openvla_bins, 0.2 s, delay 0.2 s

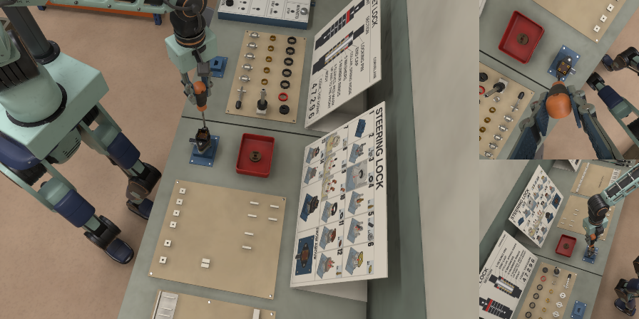R -102 -170 923, 0 47 88, -81 52 -28, 31. Base. Camera 1768, 0 -49 -87

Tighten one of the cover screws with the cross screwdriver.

127 127 129 128 167 200 40 128 128 128
